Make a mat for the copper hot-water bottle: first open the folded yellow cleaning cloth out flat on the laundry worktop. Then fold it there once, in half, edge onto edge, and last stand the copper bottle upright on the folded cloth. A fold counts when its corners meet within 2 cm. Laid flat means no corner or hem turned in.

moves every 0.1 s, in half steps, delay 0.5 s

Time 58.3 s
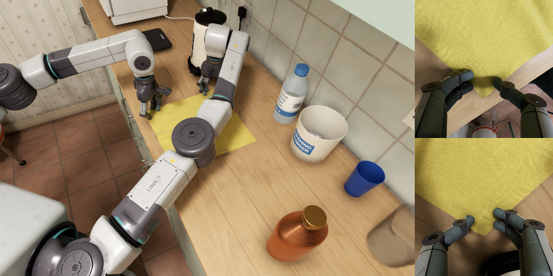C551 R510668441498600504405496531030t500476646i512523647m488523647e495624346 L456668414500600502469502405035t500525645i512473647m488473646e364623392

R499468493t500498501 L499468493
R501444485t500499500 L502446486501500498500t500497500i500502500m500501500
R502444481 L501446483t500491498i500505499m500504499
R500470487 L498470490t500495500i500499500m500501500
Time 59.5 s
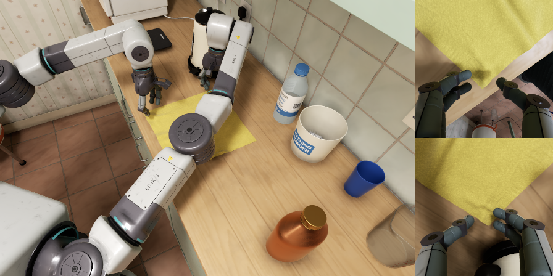C551 R511659440497600504405496531031t500475645i512523647m488523647e494620346 L456659412501600502469502405041t500529646i512472646m488472646e366619390

R513482464498530499500 L515476465501470485500t500497500i500502500m500502500
R516480461498532499500 L514474462501468485500t500499500i500501500
R516480461498532499500 L514476462501468485500t500497499i500503499m500501500
R516480461498534499500 L514476462499466484500t500501500i500501500m500501501
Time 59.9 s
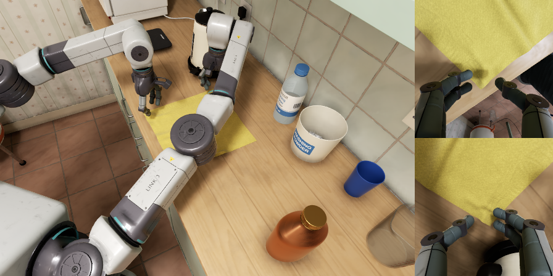C551 R512658438497600504407496537031t500475645i512523647m488523647e496620344 L457658410503600502474503404033t500525645i512476646m488475646e365618390

R516480461497534501500 L515474465500466482500t500501500
R516478461497534501500 L515474463501468483500t500501500m500501500
R515480463498532499500 L515476460501468485500
R515480463498532499500 L515476460501468485500
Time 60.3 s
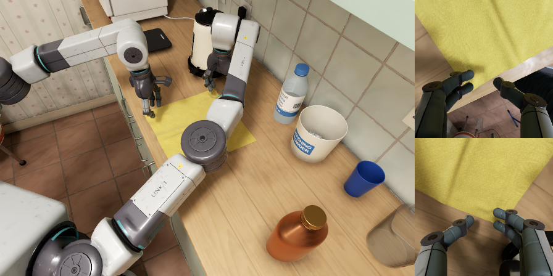C551 R516654431498600503417497556031t500475645i512523647m488523647e503618338 L461653403512599505496505400031t500524645i512477647m488476646e362616391

R515480463497532501500 L515476465501468485500
R514482467497530501500 L513478468500470487500
R510486474498524499500 L510482474499476488500
R507488481498516499500 L506486478500484491500
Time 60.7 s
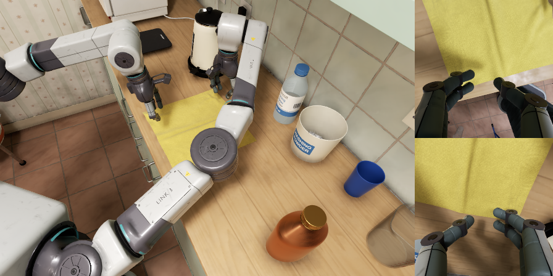C551 R520651423499600502433498574031t500475645i512523647m488523647e508617331 L465649396522597509520504402031t500525645i512477647m488477647e360614391

R504490487498512499500 L502488486501488494500
R500492491
hold
L498498499
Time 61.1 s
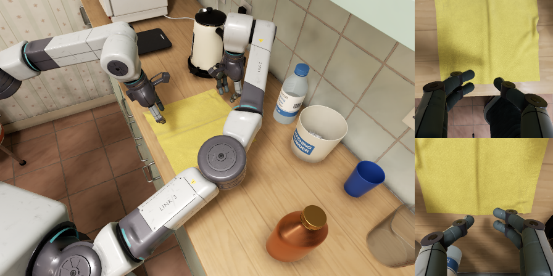C551 R523648417499600501450499587031t500475645i512523647m488523647e511616326 L468645390529595514541502409031t500525645i512477647m488477646e360611390

hold
R496500498 L497500496
R498510499502500501500 L497514496497500507500
R498524499 L498530499493498514500
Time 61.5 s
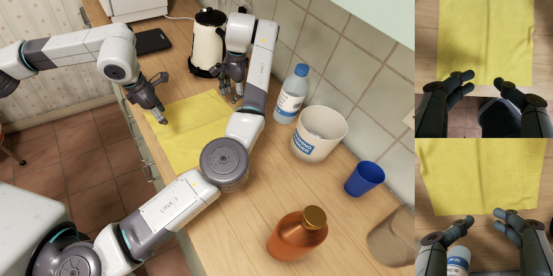C551 R524647415500600500455500589031t500475645i512523647m488523647e512616325 L469644388530594516546501411031t500525645i512477647m488477646e360610390

R500538500504498502500 L501544498491498520500
R503544499 L501550498491498524500
R500546500504498502500 L501556498490498526500
R500544500504498502500 L502554496491498524500
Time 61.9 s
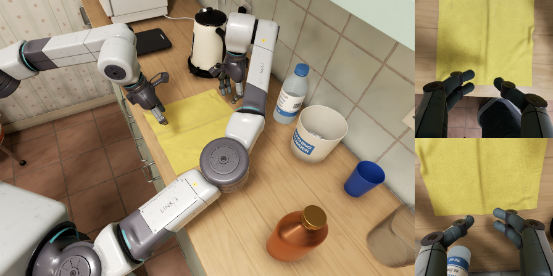C551 R524648415499600501455499589031t500475645i512523647m488523647e512616325 L469645388529595515545501411031t500525645i512477647m488477646e361610389

R498544499 L499550497492498521500
R498538499 L498542499493500514500
R496528498 L496532500496500509500
R496520498 L496522498497500505500
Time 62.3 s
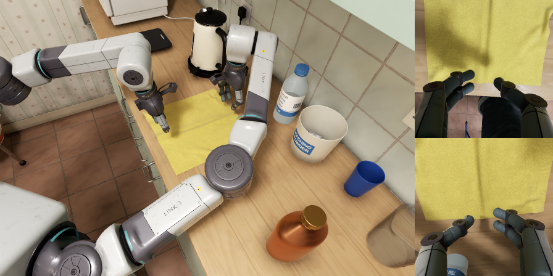C551 R525656416499600502454497589031t500475645i512523647m488523647e514620323 L470654388515598510547502412031t500525645i512477647m488477646e367613387

R496512498 L496514498
R497508496 L498508499499500502500
L496504498
R498502499
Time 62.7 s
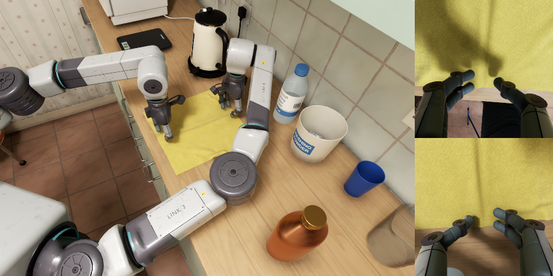C551 R525666416498600503453496588031t500475645i512523647m488523647e517625321 L470665388501600504547503412031t500525645i512477647m488477646e376620383

hold
L498498499
Lt500500501
hold
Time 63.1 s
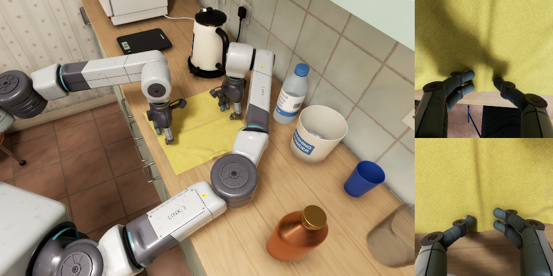C551 R525668416498600504453496588030t500476645i512523647m488523647e517625321 L470668387499600503547503412031t500524645i512477647m488477646e377621382

Rt500500501
L498500499
R498502499 L498502499
R498504499t500499501
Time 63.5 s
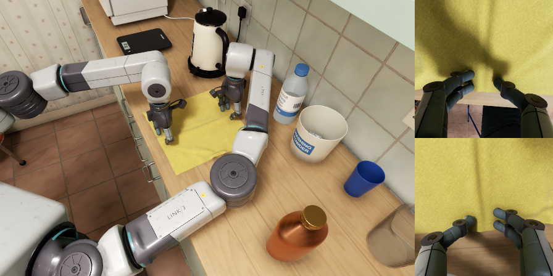C551 R525668416498600503453496588030t500476645i512523647m488523647e517625321 L470668387499600503547503412030t500524645i512477647m488477646e377621382

hold
L497502501t500501500
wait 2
Lt500501501
R498504499498500499500 L497502501498500499500
R498502499
Rt500498501 L497504501498500499500t500502500
R498502499500500500500
Li500499500
hold
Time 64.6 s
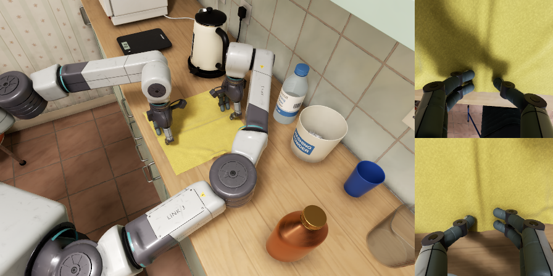C551 R525668416498600503453496588030t500476645i512523647m488523647e516625322 L470668387499600502547503412030t500524645i512477647m488477646e377622382

Lt500501501m500499501
Rt500499500
Rt500506500i500495500m500495500 Lt500496501i500504501m500504501
Lt500495500
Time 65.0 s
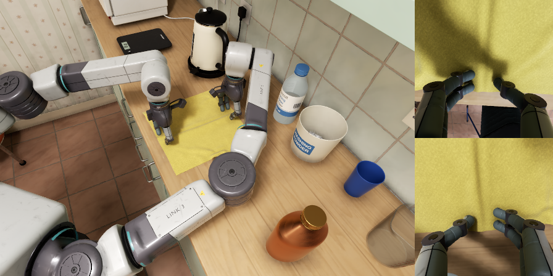C551 R525668416498600502453498588030t500476646i512523647m488523647e516625322 L470668388500600501547501412030t500525645i512478646m488477646e376622383

Ri500495500m500494500 Lt500494500i500505500m500505500
R498504499t500506500i500495500m500494500 L496504498t500494500i500506500m500506500
Rt500505500i500495500m500494500 L496502498t500494500i500506500m500505500
Rt500505500i500495500m500494500 Lt500494500i500505500m500505500
Rt500505500i500494500m500494500 Lt500494500i500506500m500505500
Rt500505500i500494500m500494500 L497504501t500494500i500506500m500505500
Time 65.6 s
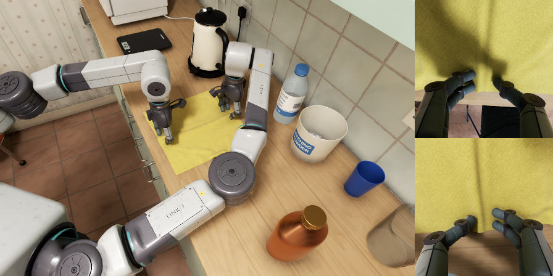C551 R525668416499600502453498588022t500480646i512519647m488519647e516625322 L470668387500600501547501412025t500522646i512480647m488480647e377622383

Rt500504500i500494500m500494500 Lt500494500i500506500m500505500
R499504497t500504501i500494500m500494500 Lt500494500i500506500m500505500
Rt500504501i500494500m500494500 Lt500493499i500506500m500505500
Rt500503500i500494500m500494500 L496504500t500493499i500506500m500505500
